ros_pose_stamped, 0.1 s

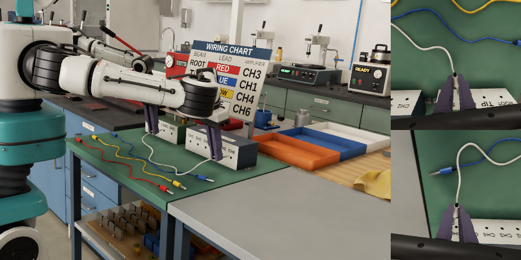R 567 -245 58, 25 -3 -97, 15 99 0, 12. L 568 99 58, 25 4 -97, -14 99 1, 12. Base. Camera -318 -1102 471, 65 71 -26, 75 -66 6
right_pose: {position: {x: 0.5670, y: -0.2449, z: 0.0579}, orientation: {x: 0.074, y: 0.989, z: -0.007, w: 0.124}}
right_gripper: {position: 0.0117}
left_pose: {position: {x: 0.5680, y: 0.0989, z: 0.0583}, orientation: {x: -0.069, y: 0.989, z: 0.012, w: 0.127}}
left_gripper: {position: 0.0117}
base: {forward: 0.0000, left: 0.0000, turn_left: 0.000}

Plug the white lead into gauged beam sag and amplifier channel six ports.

right_pose: {position: {x: 0.5708, y: -0.2431, z: 0.0539}, orientation: {x: 0.018, y: 0.992, z: 0.000, w: 0.125}}
right_gripper: {position: 0.0000}
left_pose: {position: {x: 0.5762, y: 0.0844, z: 0.0530}, orientation: {x: -0.007, y: 0.992, z: -0.001, w: 0.127}}
left_gripper: {position: 0.0000}
